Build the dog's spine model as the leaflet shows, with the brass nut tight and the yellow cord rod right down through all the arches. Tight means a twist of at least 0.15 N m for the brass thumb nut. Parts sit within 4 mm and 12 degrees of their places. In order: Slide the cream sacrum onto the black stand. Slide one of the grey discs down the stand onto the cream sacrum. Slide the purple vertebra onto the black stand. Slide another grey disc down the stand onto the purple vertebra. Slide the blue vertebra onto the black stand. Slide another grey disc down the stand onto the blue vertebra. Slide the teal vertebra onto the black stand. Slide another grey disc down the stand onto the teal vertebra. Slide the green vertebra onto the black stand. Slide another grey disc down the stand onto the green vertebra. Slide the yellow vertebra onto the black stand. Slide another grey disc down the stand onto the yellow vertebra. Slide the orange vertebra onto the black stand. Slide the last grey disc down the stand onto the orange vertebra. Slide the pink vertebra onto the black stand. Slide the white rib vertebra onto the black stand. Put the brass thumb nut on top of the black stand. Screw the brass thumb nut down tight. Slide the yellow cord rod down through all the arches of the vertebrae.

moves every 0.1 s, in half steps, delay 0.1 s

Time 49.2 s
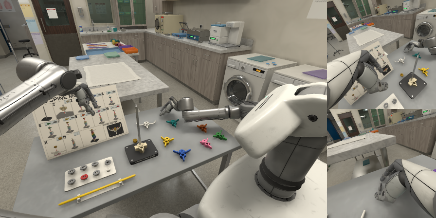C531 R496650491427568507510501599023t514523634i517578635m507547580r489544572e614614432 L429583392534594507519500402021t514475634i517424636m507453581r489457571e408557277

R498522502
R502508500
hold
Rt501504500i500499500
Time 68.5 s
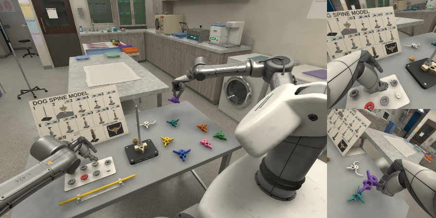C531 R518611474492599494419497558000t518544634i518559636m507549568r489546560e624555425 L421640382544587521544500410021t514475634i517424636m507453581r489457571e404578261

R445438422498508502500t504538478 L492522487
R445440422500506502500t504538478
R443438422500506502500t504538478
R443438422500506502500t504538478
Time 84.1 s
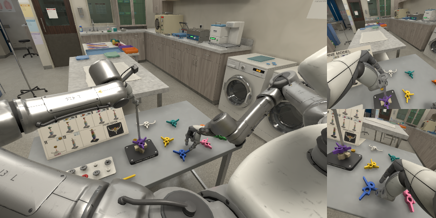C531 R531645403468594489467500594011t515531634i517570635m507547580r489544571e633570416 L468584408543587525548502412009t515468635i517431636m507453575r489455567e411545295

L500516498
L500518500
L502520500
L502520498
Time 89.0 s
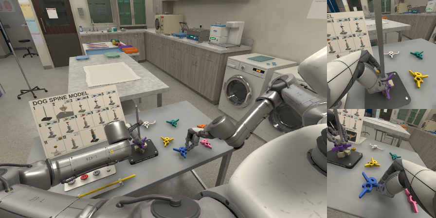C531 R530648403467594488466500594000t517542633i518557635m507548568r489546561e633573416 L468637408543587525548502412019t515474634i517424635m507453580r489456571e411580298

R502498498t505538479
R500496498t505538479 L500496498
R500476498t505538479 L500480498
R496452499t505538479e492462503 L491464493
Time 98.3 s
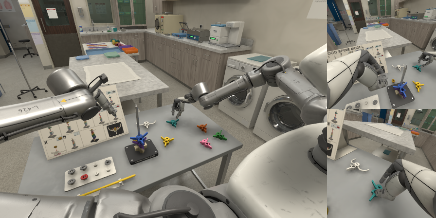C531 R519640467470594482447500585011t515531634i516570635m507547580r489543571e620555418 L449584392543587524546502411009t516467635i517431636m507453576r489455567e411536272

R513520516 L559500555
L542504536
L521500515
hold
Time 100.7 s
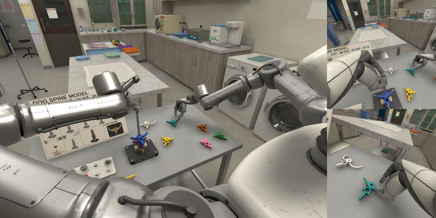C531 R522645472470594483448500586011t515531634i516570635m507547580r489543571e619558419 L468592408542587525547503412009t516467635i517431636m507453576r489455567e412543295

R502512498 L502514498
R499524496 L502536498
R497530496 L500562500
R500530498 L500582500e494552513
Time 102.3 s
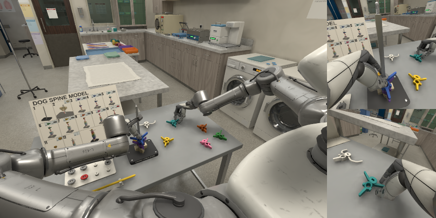C531 R522654472470594482449500586011t515531634i516570635m507547580r489543571e619566419 L468631407542587525547503412009t516468635i517432636m507453576r489455567e410570299

Rt501506500i501496500 Lt500499500i500501500
Lt500501500i500499500m500500501
Rt501505500i500496500 Lm500500501
Rt501505500i500496500 Lt500501500i500499500
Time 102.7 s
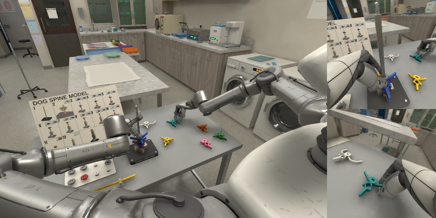C531 R522654472470594482449500586003t516537634i517566635m507547580r489543571e619566419 L468631408542587525547503412011t515469635i517430636m507453576r489455567e410570299

Ri500496500 Lt500501500i500499500
Rt501505500i501496500 Lt500503500i500497500
Rt501504500i501496500 Lt499506500i500494500m500500501r500500501
Rt500501500i500498500 Lm500500502r500501503
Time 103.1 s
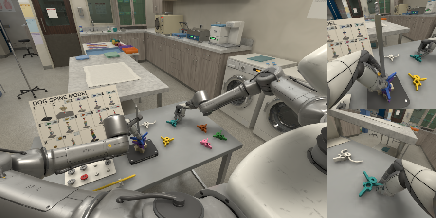C531 R522654472470594482449500586000t517542635i518562636m507547580r489543571e619566419 L468631408542587525547503412014t515471635i517428636m507453576r489455567e410570299

Rt501515494i502485494m500500499r500500499 Lm499500502r500501504
Rt504530485i506471485m500500496r500500497 Lt499504500i499500500m499500502
Rt505540476i508462476 Lm500500502
Rt505539477m500500497r500500497 Lt499504500r500500501
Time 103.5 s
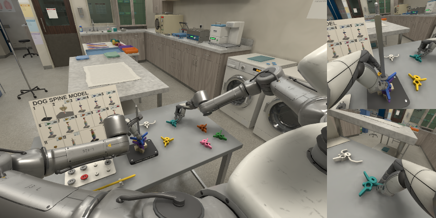C531 R522654472470594482449500586000t518544634i518560635m507548577r489543569e619566419 L468631408542587525547503412018t515473634i516424636m507453579r489456571e410570299

Rt505539478m500500497r500500497 Lm500500501
R502496498t505538478m500500497r500500497 Lt499504500
R502486498t505538478i508462476m500500497r500501497
R502476498t505538478m500500497r500501497 Lt499505500
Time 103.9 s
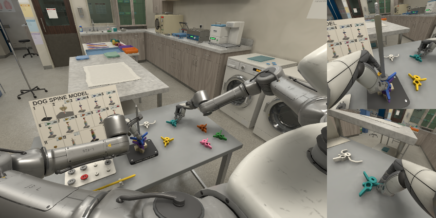C531 R522653472470594482449500586000t518544634i518560635m507548573r489544565e619565419 L468631408542587525547503412018t515473634i516424636m507453580r489456571e410570299

R501472496t505538478m500500497r500501497
R499474496t505538478m500500497r500501497
R500482498t505538478m500500497
Rt505538478m500501497r500501499
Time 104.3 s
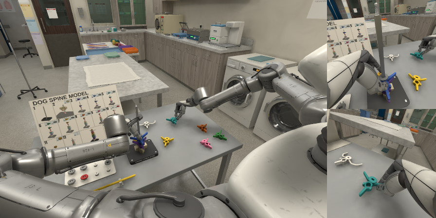C531 R522648472470594483449500586000t518544634i518560635m507548570r489545561e619562419 L468630408542587525547503412019t515474633i516424636m507453580r489456571e410570299

Rt505538478r500502499 Lt499505501
Rt505538478
Rt505538478
Rt505538478 Lt499505501
R499498496t505538478
Rt505538478
Rt505538478
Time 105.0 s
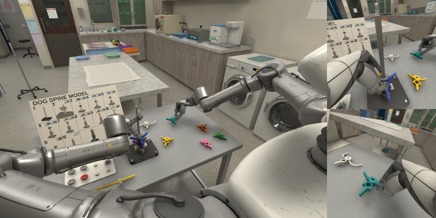C531 R522648472470594482449500586000t518544633i518560635m507549567r489547560e619561419 L468630408542587525548502412019t515474634i516424636m507453580r489456571e410570299

Rt505538478
Rt505538478
Rt505538478
R501486496t505538478 L499490496t499505502
R499466496t504538478e490470500 L497472494
R490442485t504538478e489450498 L479462485e495462479
R476424465500498500500t504538478e489444496 L447464470t500499500e489456453
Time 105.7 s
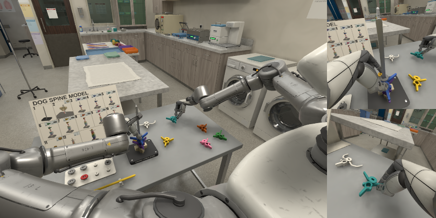C531 R521645472470594482449500586000t518544633i518560635m507549567r489547560e619558419 L467628408542587525548502412023t514478635i516424636m507453580r489456571e410568298

R462414449500496500500t504538478e489442494 L420482456t500497499i500499500e487462433
R454414440500494500500t504538478e485444492 L411506449498500500500
R452414441500494502500t504538478e480442491 L409522450498500502500t500498499
R454416442500494502500t504538479 L407530450496500503500
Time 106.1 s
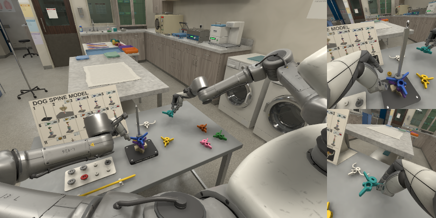C531 R514628463470594482447499585000t518544633i518560635m507549567r489547560e619547417 L453625400542587525547503412021t514476635i516424636m507453580r489456571e408560285

R454414442t504538479 L409530450497500505500
R456414442500496500500t504538478 L411532447497500505500
R456414442500494500500t504538478e471442484 L411532447
R454412442500494502500t504538478e469440481 L409532450496500503500
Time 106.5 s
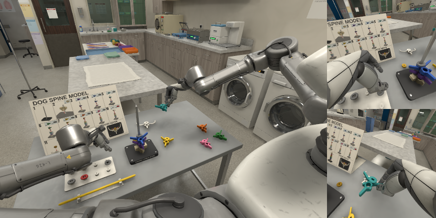C531 R504611451470594482445498583000t518544634i518560635m507549567r489547560e616535415 L433632389540589523547502412021t514475635i516423636m507453580r489456571e407558272

R454412440500494502500t504538479e466442479 L413538451497500505500
R456414442t504538479e466446479 L422544454497500505500
R456416442500496500500t504538479e464446477 L435544462
R456416442502494502500t504538479e464448475 L455538475498500502500
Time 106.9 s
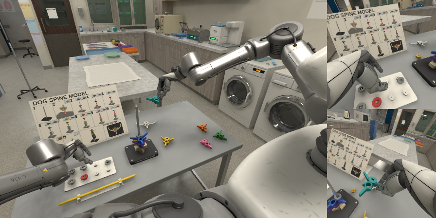C531 R493590437470593481441497581000t518544634i518560635m507549567r489547560e609520409 L413641377538590521547501412021t514475635i516423636m507453580r489456571e407555265

R455430432502494502500t504538479 L477526483498500502500
R459458419500494502500t504538479 L495510493
R467484420t504538479
R478498437t504538479
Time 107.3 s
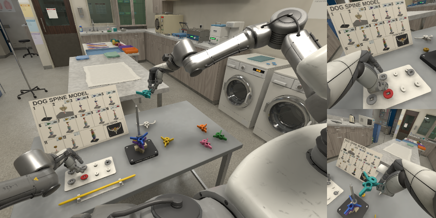C531 R484578422469593481438496578000t518544634i518560635m507549567r489547560e603513405 L408646374537590520547501412021t514475635i516423636m507453580r489456571e407557265

R488502461500498500500t504538479
R497502482t504538479
Rt504538479
Rt504538479
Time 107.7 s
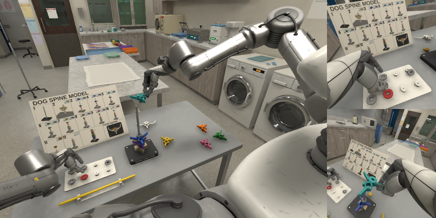C531 R481579415470593481437496578000t518544634i518560635m507549567r489547560e601513405 L408646374537591520547501412021t514475635i516423636m507453580r489456571e407557265

Rt504538479
Rt504538479
Rt504538479
Rt504538479
R504500501t504538479 L502498500
Rt504538479
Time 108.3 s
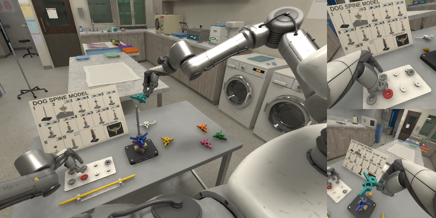C531 R481579415470593481437496578000t518544634i518560635m507549567r489547560e601513405 L408646374537591520547501412021t514475635i516423636m507453580r489456571e407557265

R504498499t504538479
Rt504538479
R501498496t504538479
R490500487t504538479e483498497
R480504479500500502500t504538479e471500497
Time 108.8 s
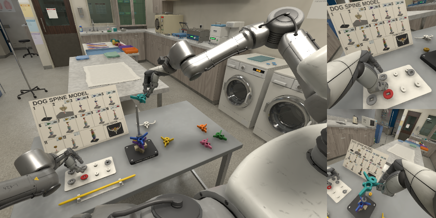C531 R480579415470593481437496578000t518544634i518560635m507549567r489547560e600513405 L408646375537591520547501412021t514475635i516423636m507453580r489456571e407557265

R478508479t504538479e472506500
R483512482t504537479
R493516491t504537479
R501520496t504537479
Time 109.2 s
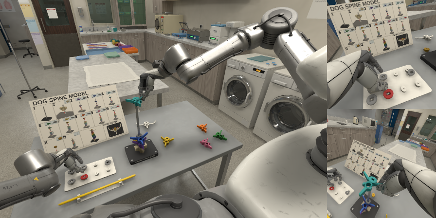C531 R476582411469593481437495578000t518544634i518560635m507549567r489547560e596514405 L407646374537591520547501412021t514475635i516423636m507453580r489456571e407557265

R504524499t504538479
R504522499t504537479
R502520498t504537479
R502516498t504537479i508461475
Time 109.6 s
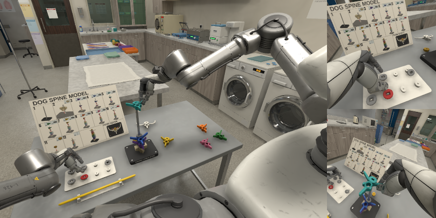C531 R476587411469593481437495578000t518544634i518560635m507549567r489547560e595518407 L408646375537591520547501412021t514475635i516423636m507453580r489456571e407557265

Rt504537479
R504502499498500500500t504537479
Rt504537479
Rt504537479
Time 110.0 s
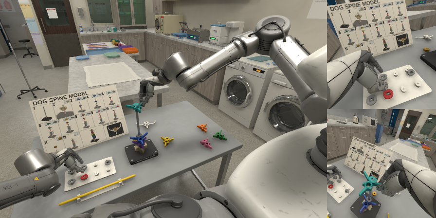C531 R476588411469593480437496578000t518544634i518560635m507549567r489547560e595519408 L408646375537591520547501412021t514475635i516423636m507453580r489456571e407557265

R504500497t504537479 L502500500
R504516497t504537479 L498510511
R504534497t504537479i508461475 L495520519500498502500
R504560499t504537479e489544518 L495528517
R504578499t504537479e485560523 L499526506
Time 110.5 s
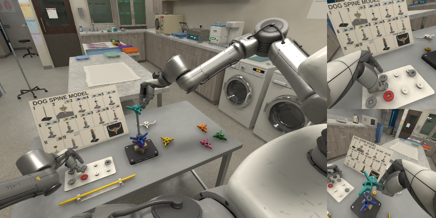C531 R476592411469593480438496578000t518544634i518560635m507549567r489547560e595522409 L407649377537591520547501412021t514475635i516423636m507453580r489456571e407559268

R504588497t504537479e488574526 L500514500
R504590497t504537479e486580525 L502504500
R504588497t504537479e487578520
R504580497t504537479e486576516 L504496499500500500500
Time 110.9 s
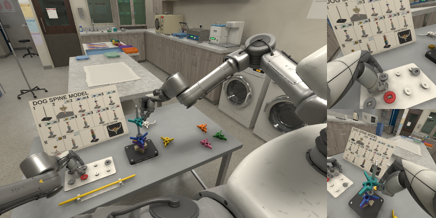C531 R476610411469593480437496578000t518544634i518560635m507549567r489547560e592536414 L406653378537591521548501412021t514475635i516423636m507453580r489456571e407563269

R504560497t504537479e492558511
R504540497t504537479e495538507
R504524499t504537479
R502516500t504537479
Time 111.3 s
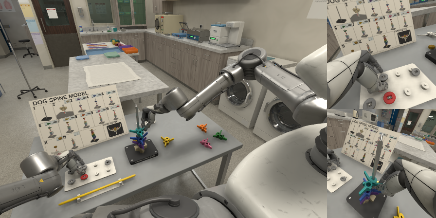C531 R476624411469593480437496578000t518544633i518560635m507549567r489547560e591547416 L406653378537591521548501412021t514475635i516423636m507453580r489456571e407563269

Rt504537479
Rt504537479
R504498497t504537479
Rt502520492i504478490 Lt501496500i500505500
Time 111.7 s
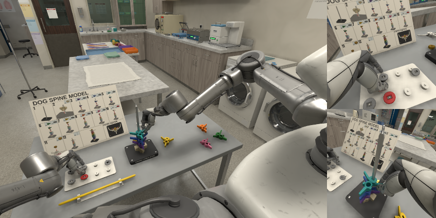C531 R476626411469593480437496578000t518544634i518560635m507549567r489547560e591550417 L406653378537591521548501412021t514475635i516423636m507453580r489456571e407563269

Rt500499500i500499500 Lt501492500i500508500
Ri500501500 Lt502490500i500508500
Lt501495500i501507500
Rt500500499i500500499 Lt500499499i500503499
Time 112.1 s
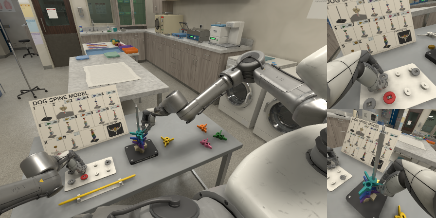C531 R476626411469593480437496578000t517542634i517561636m507549567r489547560e591550417 L406653378537591521548501412010t515468635i516430636m507453580r489456571e407563269

Ri500500499 Lt500497498i500505498m500500498r500500498
Rt500496500i500504500m500500501 Lt500496499m500500497r500500497
Rt498490500i499509500m500500502r500498505 Lt501494499i501504499m500500496r500500497
Rm500498507 Lr500499498
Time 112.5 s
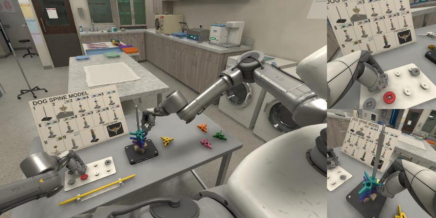C531 R476626411469593480437496578000t517541633i517563635m507549568r489547560e591550417 L406653378537591521548501412010t515469634i516432635m507453578r489456569e407563269

Rt499495500i499503500m500497507r500499506
Rt500499501i500499501m500499507r500499506
Rm500501504r500499505
Ri500498500m500501504r500499504 L504492499
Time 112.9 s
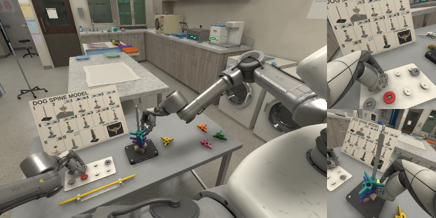C531 R476626411469593480437496578010t516532634i516570635m507546575r489545568e591550417 L406653378537591521548501412009t515468634i517432635m507453576r489456567e407563269

L504482499
L502474498
Rm500500501 L502472498
L502478498
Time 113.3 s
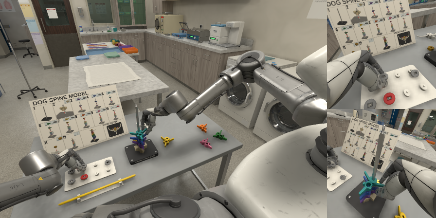C531 R476626411469593480437496578009t516532634i517568636m507547579r489544571e591550417 L406650378537591521548501412009t515468634i517432635m507453576r489455567e407560268

L504488499
R502498500 L504496499
hold
hold
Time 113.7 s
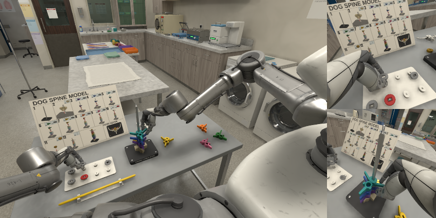C531 R476626411469593480437496578009t516532635i517568635m507547580r489544571e591550417 L406647378537591521548501412009t515468634i517432635m507453576r489455567e407558268

R518490509 L504478499
R534480525t500499500i500501500 L511456502
R555462542 L530428511e507448503
R564444548 L550408520
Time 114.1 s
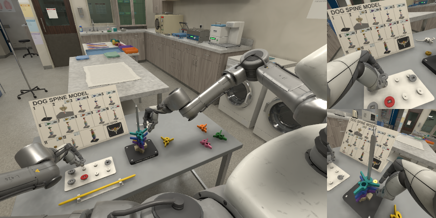C531 R482622416469593480437496578010t515532635i517569635m507547580r489544571e598546417 L408639379537591521548501412009t515468634i517432635m507453576r489455567e408552268

R548414535500498500500e544418483 L561398527500500500500
R523388517500494500500e520394471 L565400526
R507374503500494498500e506382459 L563402526
R504372499500494498500e503388453 L563402526500500500500
